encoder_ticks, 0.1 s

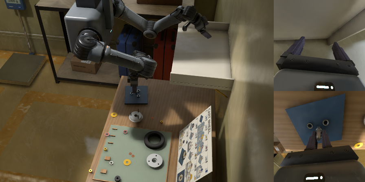R joints 68 -7 -121 97 -65 -25 6, 226 53 57, 0 -1 -100, 15 -99 1, 20. L joints 46 12 -18 97 -27 -107 41, 662 244 462, 59 38 -71, -22 92 31, 94. Torso joints 618. Base. Camera 529 -1406 1459, -14 71 -69, 98 18 -2
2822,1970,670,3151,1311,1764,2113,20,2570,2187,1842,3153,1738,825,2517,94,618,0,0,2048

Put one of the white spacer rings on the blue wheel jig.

2800,1968,651,3117,1340,1756,2082,10,2570,2187,1841,3153,1738,825,2517,94,618,0,0,2048
